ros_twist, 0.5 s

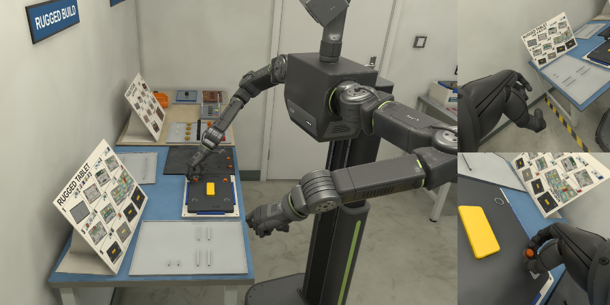R 405 -329 39, 4 7 -100, 97 25 5, 25, tips 13 20 104, 20 58 106, 6 58 106, -8 34 52, -18 33 48. L 401 373 307, -13 -28 -95, -91 42 0, 26, tips 13 -13 90, 13 -66 92, 6 -36 62, -8 -34 55, -18 -32 50. Base. Camera 730 1010 875, -30 -84 -46, -95 32 3

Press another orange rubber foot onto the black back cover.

right_twist: {linear: {x: -0.004, y: 0.000, z: 0.022}, angular: {x: -0.01, y: 0.00, z: -0.03}}
right_gripper: {position: 0.028}
right_thumb: {thumb_x: 0.000, thumb_y: 0.000, thumb_z: 0.000}
right_index: {index_x: 0.000, index_y: 0.002, index_z: 0.000}
right_middle: {middle_x: 0.000, middle_y: 0.002, middle_z: 0.000}
right_ring: {ring_x: 0.000, ring_y: -0.001, ring_z: 0.002}
right_little: {little_x: 0.000, little_y: 0.000, little_z: 0.000}
left_twist: {linear: {x: 0.000, y: 0.000, z: 0.000}, angular: {x: 0.00, y: 0.00, z: 0.00}}
left_gripper: {position: 0.025}
left_thumb: {thumb_x: 0.000, thumb_y: 0.000, thumb_z: 0.000}
left_index: {index_x: 0.000, index_y: 0.000, index_z: 0.000}
left_middle: {middle_x: 0.000, middle_y: 0.000, middle_z: 0.000}
left_ring: {ring_x: 0.000, ring_y: 0.000, ring_z: 0.000}
left_little: {little_x: 0.000, little_y: 0.000, little_z: 0.000}
cmd_vel: {linear: {x: 0.000, y: 0.000}, angular: {z: 0.000}}
